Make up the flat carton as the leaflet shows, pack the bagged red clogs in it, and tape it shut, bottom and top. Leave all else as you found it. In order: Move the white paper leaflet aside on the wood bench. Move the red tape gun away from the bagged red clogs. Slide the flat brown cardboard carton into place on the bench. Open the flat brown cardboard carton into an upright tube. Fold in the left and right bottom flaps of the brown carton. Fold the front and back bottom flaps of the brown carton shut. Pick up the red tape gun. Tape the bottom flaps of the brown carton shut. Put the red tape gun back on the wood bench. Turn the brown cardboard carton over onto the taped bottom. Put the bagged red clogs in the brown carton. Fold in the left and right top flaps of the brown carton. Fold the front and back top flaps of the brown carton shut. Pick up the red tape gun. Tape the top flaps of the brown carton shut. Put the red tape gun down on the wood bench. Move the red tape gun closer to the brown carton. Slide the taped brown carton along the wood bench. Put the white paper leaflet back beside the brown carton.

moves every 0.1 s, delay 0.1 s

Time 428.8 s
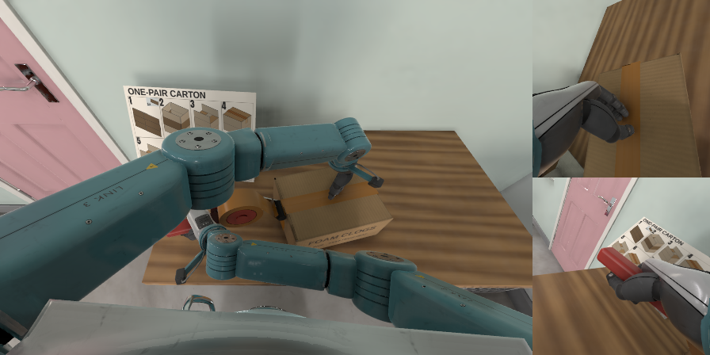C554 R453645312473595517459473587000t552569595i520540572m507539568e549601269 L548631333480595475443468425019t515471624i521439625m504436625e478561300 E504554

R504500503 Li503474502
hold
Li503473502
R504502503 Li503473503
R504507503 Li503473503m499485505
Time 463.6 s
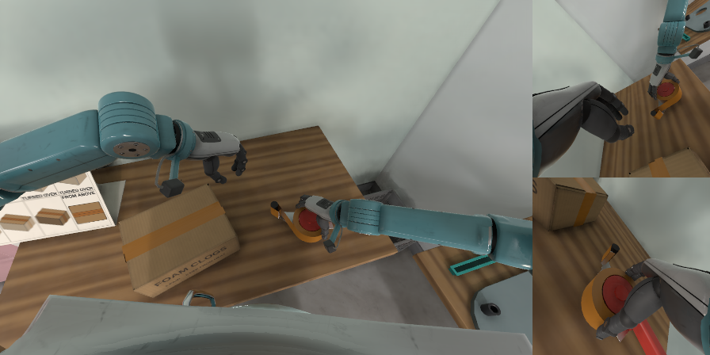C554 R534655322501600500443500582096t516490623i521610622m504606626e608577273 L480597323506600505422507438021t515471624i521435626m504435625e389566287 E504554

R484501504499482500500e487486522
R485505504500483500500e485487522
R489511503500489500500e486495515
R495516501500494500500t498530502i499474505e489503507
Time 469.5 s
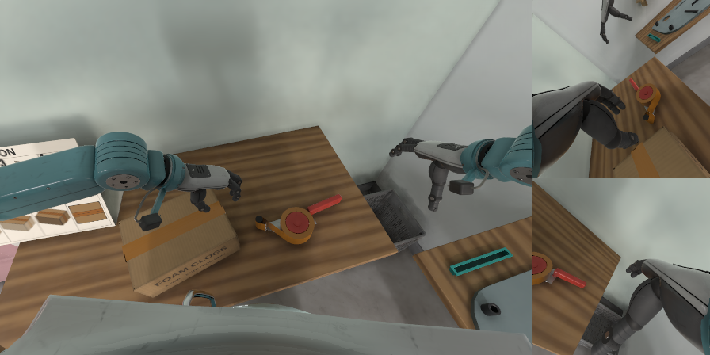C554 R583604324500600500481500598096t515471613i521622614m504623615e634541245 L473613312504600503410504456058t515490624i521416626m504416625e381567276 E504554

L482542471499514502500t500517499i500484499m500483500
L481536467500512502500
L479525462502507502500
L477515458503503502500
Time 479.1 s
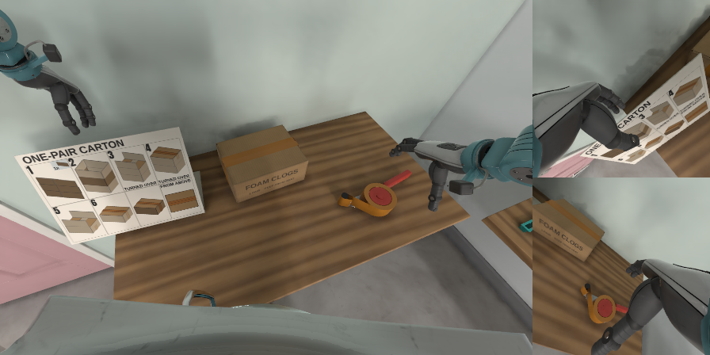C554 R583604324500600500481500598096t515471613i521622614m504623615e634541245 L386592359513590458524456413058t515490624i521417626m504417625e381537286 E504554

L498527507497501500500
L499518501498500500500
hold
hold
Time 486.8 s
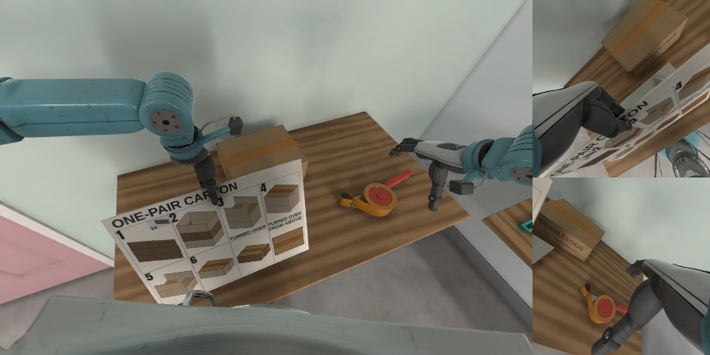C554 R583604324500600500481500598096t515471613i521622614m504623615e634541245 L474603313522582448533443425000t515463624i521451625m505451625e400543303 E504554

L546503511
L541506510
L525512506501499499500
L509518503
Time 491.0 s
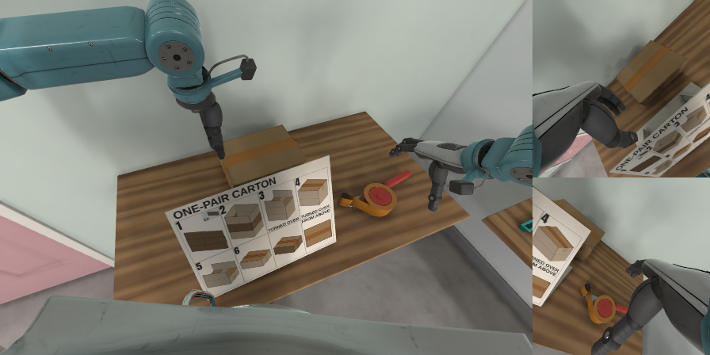C554 R583604324500600500481500598096t515471613i521622614m504623615e634541245 L472585333514593466527463411047t515484624i521422625m505422625e402533304 E504554

L447496496512512503500e453500459
L447496496511512503500
L446497496511511502500
L446497497512511502500
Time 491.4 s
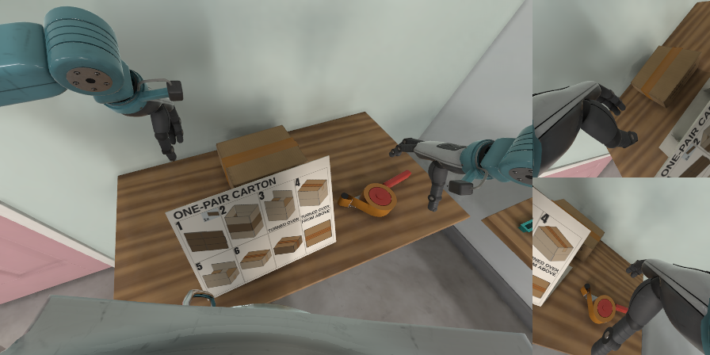C554 R583604324500600500481500598096t515471613i521622614m504623615e634541245 L449584332505598481511481403047t515484624i521422625m505422625e382534287 E504554

L446496497512512503500
L449495497511511503500
L468496498507507502500
hold
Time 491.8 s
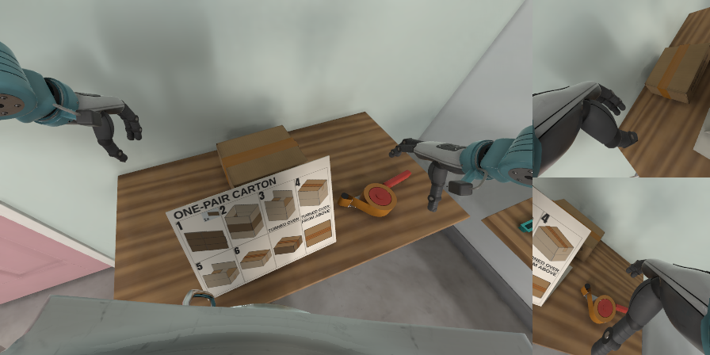C554 R583604324500600500481500598096t515471613i521622614m504623615e634541245 L426582331500600498495498400047t515484624i521422625m505422625e368536261 E504554

L500500501500500500500
hold
hold
hold
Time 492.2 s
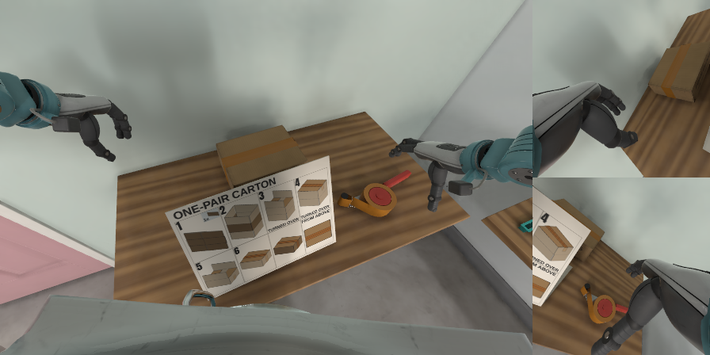C554 R583604324500600500481500598096t515471613i521622614m504623615e634541245 L423582331500600500493500400047t515484624i521422625m505422625e367537258 E504554

hold
hold
hold
hold
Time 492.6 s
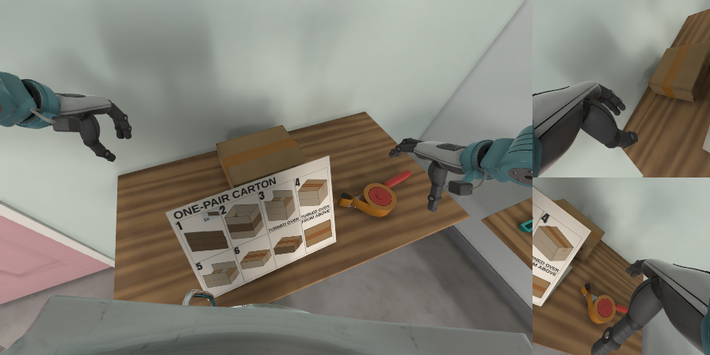C554 R583604324500600500481500598096t515471613i521622614m504623615e634541245 L423582331500600500493500400047t515484624i521422625m505422625e367537258 E504554

hold
hold
hold
hold
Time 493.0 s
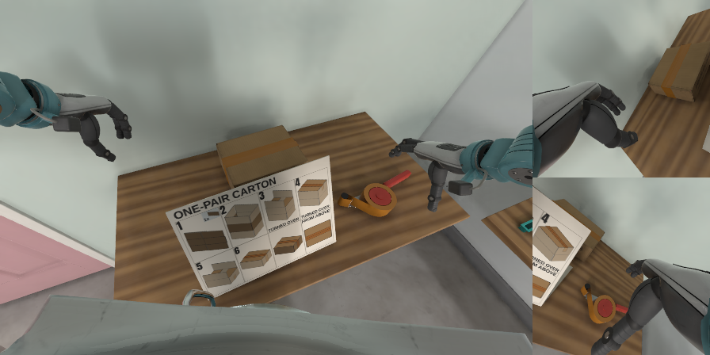C554 R583604324500600500481500598096t515471613i521622614m504623615e634541245 L423582331500600500493500400047t515484624i521422625m505422625e367537258 E504554

hold
hold
hold
hold
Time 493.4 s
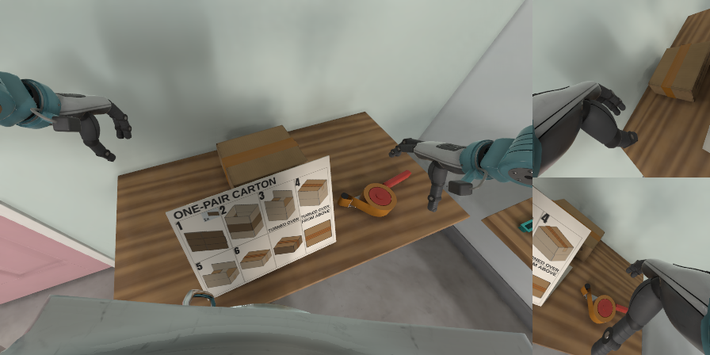C554 R583604324500600500481500598096t515471613i521622614m504623615e634541245 L423582331500600500493500400047t515484624i521422625m505422625e367537258 E504554

done
